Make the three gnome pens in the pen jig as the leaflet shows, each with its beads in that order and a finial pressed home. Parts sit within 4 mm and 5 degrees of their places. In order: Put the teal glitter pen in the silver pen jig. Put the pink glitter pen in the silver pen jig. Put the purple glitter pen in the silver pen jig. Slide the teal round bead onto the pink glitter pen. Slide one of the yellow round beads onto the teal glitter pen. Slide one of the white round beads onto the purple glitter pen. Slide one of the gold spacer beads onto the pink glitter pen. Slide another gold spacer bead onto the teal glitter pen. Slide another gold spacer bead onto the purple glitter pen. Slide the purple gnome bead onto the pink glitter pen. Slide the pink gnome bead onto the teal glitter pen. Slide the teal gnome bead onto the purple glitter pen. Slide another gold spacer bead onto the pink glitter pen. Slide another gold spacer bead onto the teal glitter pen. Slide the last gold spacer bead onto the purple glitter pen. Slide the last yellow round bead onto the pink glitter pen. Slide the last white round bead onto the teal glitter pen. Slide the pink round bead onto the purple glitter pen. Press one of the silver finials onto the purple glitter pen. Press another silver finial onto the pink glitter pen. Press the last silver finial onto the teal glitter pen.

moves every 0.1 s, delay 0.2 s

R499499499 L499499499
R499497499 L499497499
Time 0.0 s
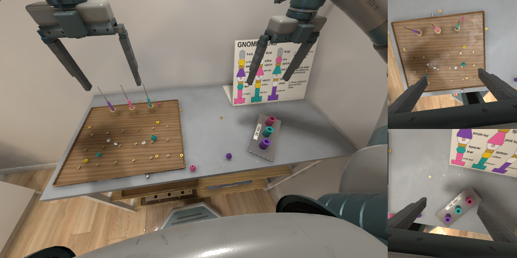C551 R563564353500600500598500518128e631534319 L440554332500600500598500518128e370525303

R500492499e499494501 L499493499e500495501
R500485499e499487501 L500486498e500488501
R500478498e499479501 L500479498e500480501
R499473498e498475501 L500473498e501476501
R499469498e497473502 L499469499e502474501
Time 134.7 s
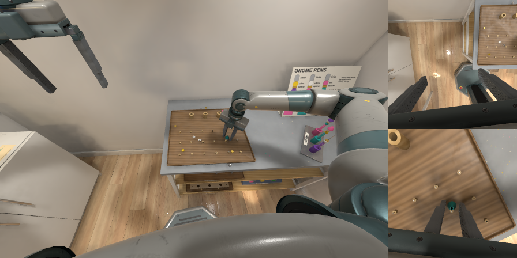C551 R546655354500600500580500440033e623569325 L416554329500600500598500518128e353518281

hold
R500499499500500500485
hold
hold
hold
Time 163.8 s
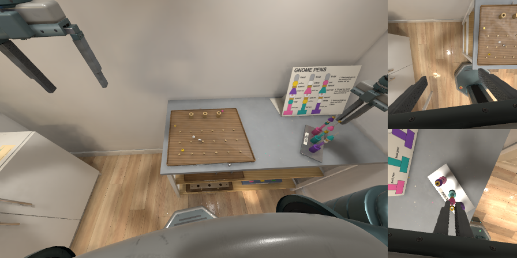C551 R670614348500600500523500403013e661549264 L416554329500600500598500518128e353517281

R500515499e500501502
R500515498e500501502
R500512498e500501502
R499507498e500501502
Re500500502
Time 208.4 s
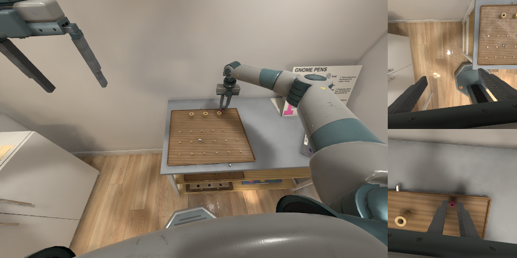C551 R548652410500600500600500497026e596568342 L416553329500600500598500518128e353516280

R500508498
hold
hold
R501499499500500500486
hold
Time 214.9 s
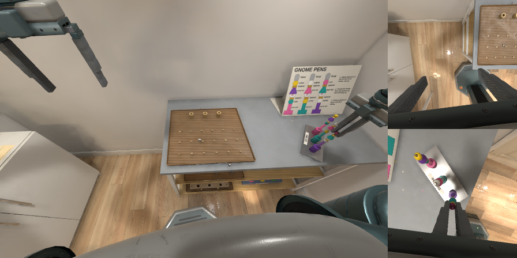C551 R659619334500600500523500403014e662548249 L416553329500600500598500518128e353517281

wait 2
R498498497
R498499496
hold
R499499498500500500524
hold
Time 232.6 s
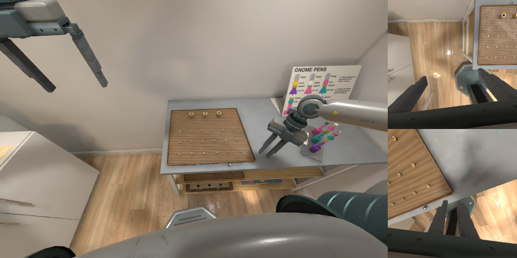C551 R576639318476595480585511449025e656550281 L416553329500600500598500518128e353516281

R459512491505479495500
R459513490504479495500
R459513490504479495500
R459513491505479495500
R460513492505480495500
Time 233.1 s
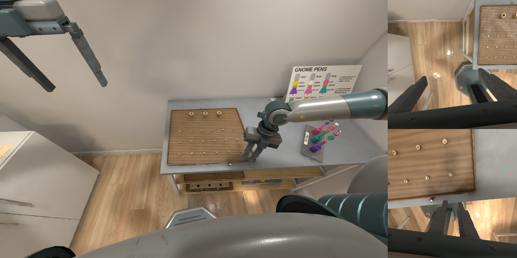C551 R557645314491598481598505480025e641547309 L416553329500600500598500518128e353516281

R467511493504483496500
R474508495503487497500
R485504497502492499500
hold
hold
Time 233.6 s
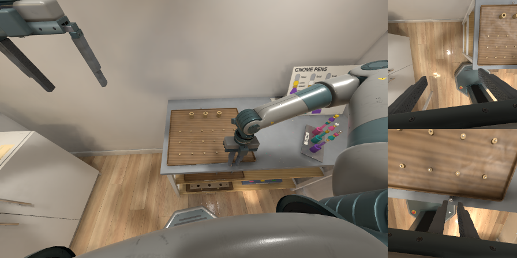C551 R544650312501599486600500506025e621550329 L416553329500600500598500518128e354516280

hold
hold
hold
hold
R501500499
hold
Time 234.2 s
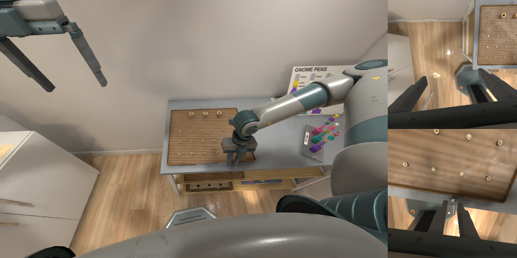C551 R543650312501599486600500506025e620550330 L416553329500600500598500518128e353516280

hold
hold
R500507500e496500503
R500514501e494505504
R500517501e495509504 Le501502503
R500515500
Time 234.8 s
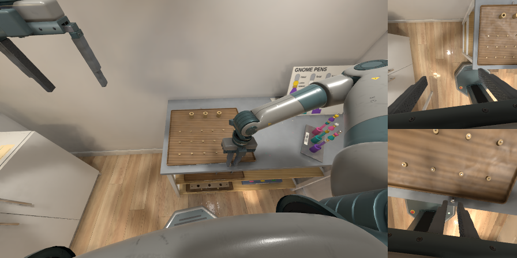C551 R544653312501599486600500506025e620551330 L416553329500600500598500518128e353516281

R500510499
hold
hold
R500499499500500500476
hold
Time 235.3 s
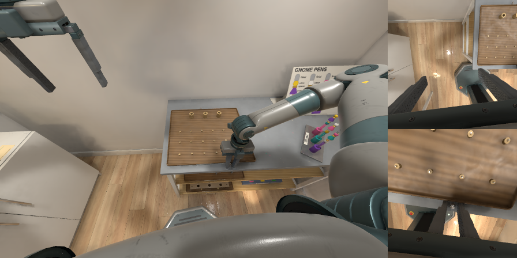C551 R543657312501599486600500506025e619554331 L416553329500600500598500518128e353517281

hold
hold
R501498499
R501493498
R501488498
R500485498
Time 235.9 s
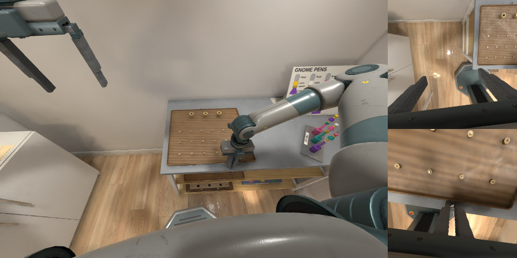C551 R544656312501599486600500506012e619553330 L416553329500600500598500518128e353517281

R500484499
hold
R500494499
R500498499
hold
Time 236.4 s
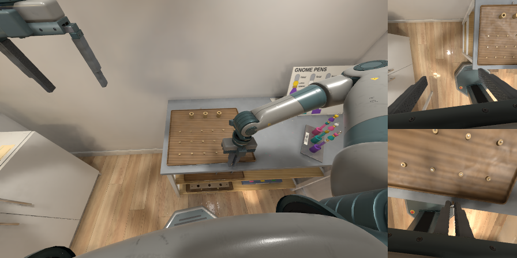C551 R544651312501599486600500506012e620551330 L416553329500600500598500518128e353517281

hold
R507497502500502500500
R517495505500505500500
R532490511500510500500
R544487515500514500500e545488457
R553483519500516500500e553493444
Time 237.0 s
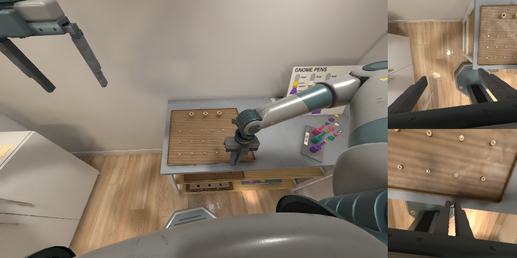C551 R551649315500599486600500498012e627549324 L416553329500600500598500518128e354517281

R558481520500517499500e552499438
R559481520500518499500
R558481521501518499500
R557481522501517499500
R557481522500517499500
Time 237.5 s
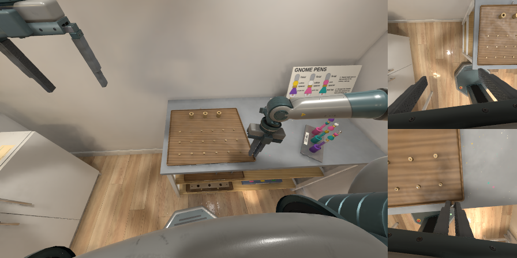C551 R574642323495599486596501473012e649548296 L416553329500600500598500518128e353517281

R558480523500518499500
R559479523500518499500
R559479522500518499500
R559479521500517499500
R560480521500517499500
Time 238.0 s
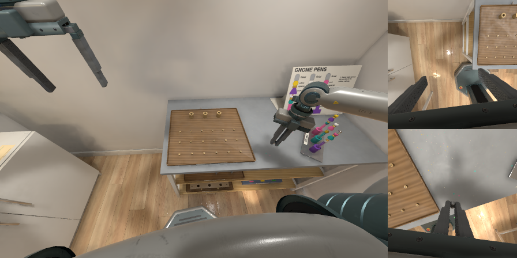C551 R601633334492599488585501448012e658550276 L416553329500600500598500518128e353517281

R560480521500517498500
R560480520500518498500
R559480520501518498500
R559480519501518499500
R558480520501518499500
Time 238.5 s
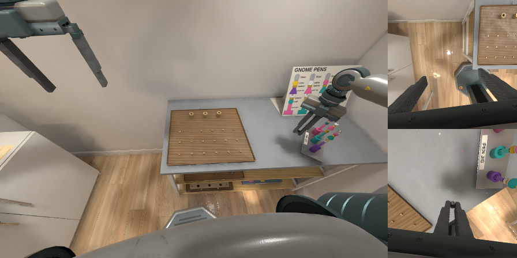C551 R628624343489599490568500426012e660551268 L416553329500600500598500518128e353517281

R558480522500517499500
R558481524500517498500
R558481524500517498500
R557481523500518498500
R556481522500518498500e490487530 Le501500501
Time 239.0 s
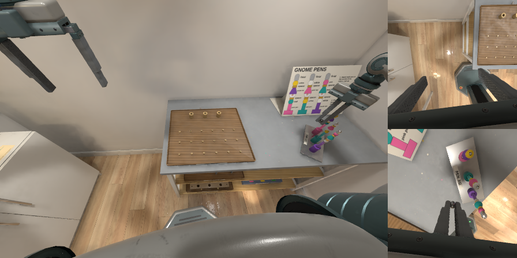C551 R658615354486599494542500409012e659549272 L416553329500600500598500518128e353517281

R553484521500516498500e487484534
R541491517501512498500
R526500512501508498500
hold
R503502502
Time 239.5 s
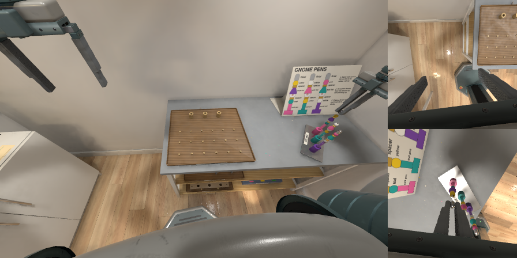C551 R676612361486599496524500403012e655545284 L416553329500600500598500518128e353517281

hold
hold
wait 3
R498498499
R497498499
hold
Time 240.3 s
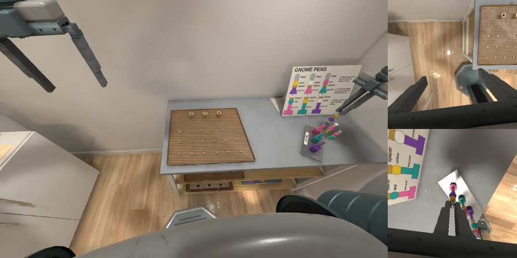C551 R677612362486599497523500403012e654545285 L416553329500600500598500518128e353517281

R498498498
hold
hold
hold
R503498500
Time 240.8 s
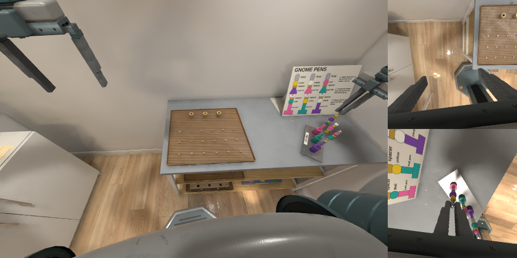C551 R676612362486599497524500403012e654545284 L416553329500600500598500518128e353517281

R506498501
hold
hold
hold
hold
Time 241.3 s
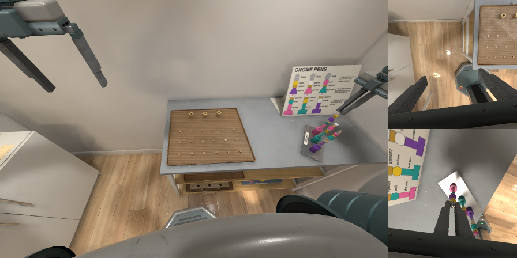C551 R678612363486599497524500403012e654544286 L416553329500600500598500518128e353517281

R499499498
R499500499
R499502499
R499502499
R500503499
R500504499
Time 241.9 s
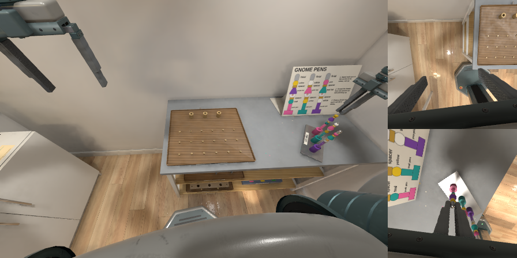C551 R678613363486599497523500403012e654545286 L416553329500600500598500518128e353517281

R500505499
R499505498
R499505498
R499504498
hold
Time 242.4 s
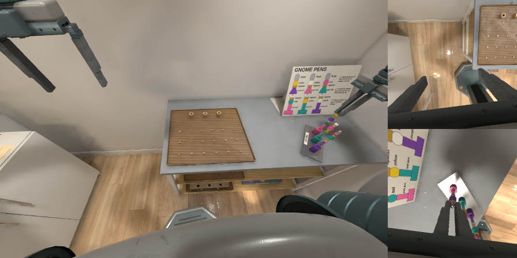C551 R678616363486599497524500403012e654545286 L416553329500600500598500518128e353517281

R499501498
R499498498
R499493498
R499489498
R499486498
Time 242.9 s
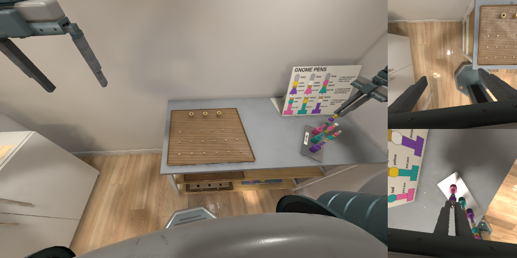C551 R678615362486599497523500403012e654545286 L416553329500600500598500518128e353517281

R499489498
hold
hold
hold
hold
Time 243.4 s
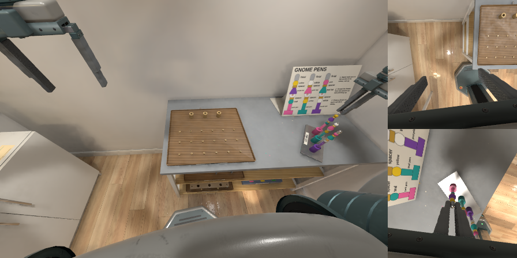C551 R678612362486599497524500403012e654545286 L416553329500600500598500518128e353517281

R495498498
R493497497
R493497498
hold
hold
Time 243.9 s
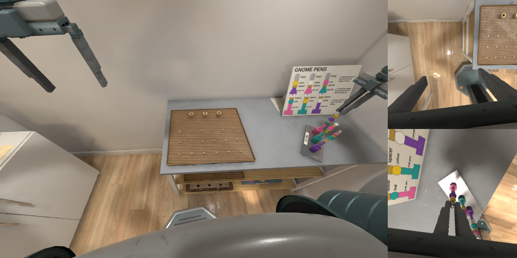C551 R677612362487599497524500403012e654545285 L416553329500600500598500518128e353517281

hold
R500500498
R500501498
R499502498
R499503498
R499504498
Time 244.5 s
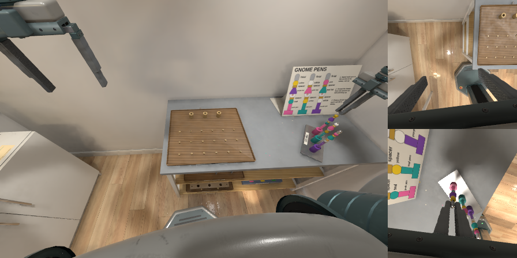C551 R677613362486599497523500403012e654545285 L416553329500600500598500518128e353517281

R500505498
R500505498
R500505499
R499505499
R499505499
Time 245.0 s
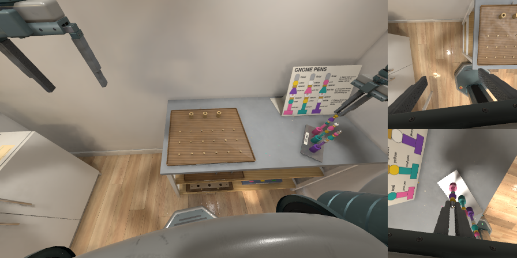C551 R677615362486599497523500403012e654546285 L416553329500600500598500518128e353517281

hold
R500504499
R501500499
R500496499
R500492499
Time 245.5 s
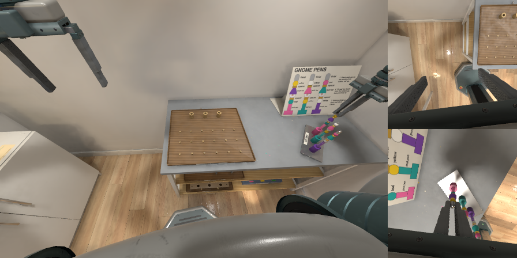C551 R677615363487599497523500403012e655546286 L416553329500600500598500518128e353517281

R499488499
R499488499
hold
hold
R499499499
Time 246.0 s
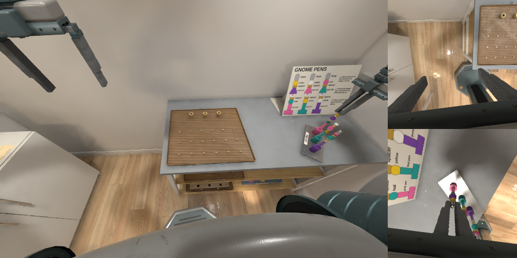C551 R677612362486599497523500403012e654545285 L416553329500600500598500518128e353517281

hold
hold
hold
R499501498
R499504498
R499506498
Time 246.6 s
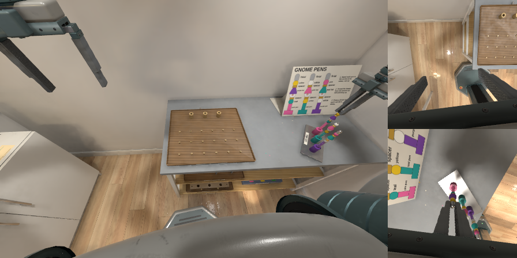C551 R677613362486599497524500403012e654545285 L416553329500600500598500518128e353517281

R499506498
hold
R498500498500500500526
hold
hold
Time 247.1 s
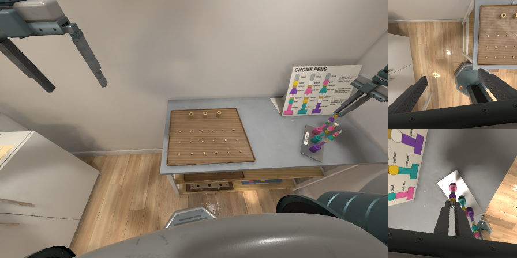C551 R677615362486599497524500403012e654546285 L416553329500600500598500518128e353517281

hold
R498499499
R491497498
R481497497
R464499501501496499500
R449503507501491499500
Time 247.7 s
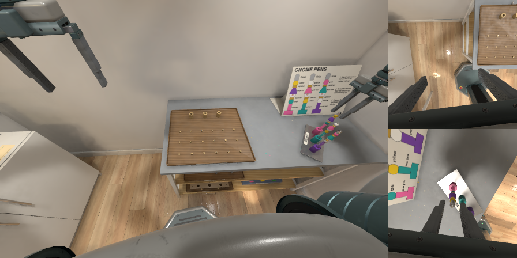C551 R674615362486599497523500403038e655546283 L416553329500600500598500518128e353517281

R439507513501487499500
R436509517501485500500
R435512520501484500500e490495522
R436513521501484500500e488494526
R437513521502484500500e486493529
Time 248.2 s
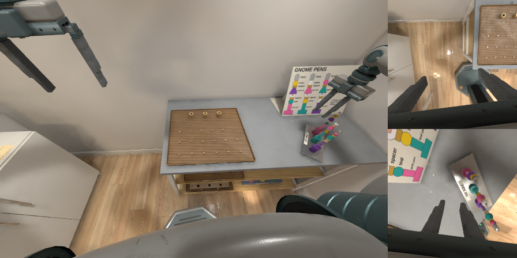C551 R652618367489599496539501408038e654546286 L416553329500600500598500518128e353517281

R438513521502484500486e483495534
R437514521502484500500e480495537
R436515521502484500500
R436515521502484499500
R437514522502484499500
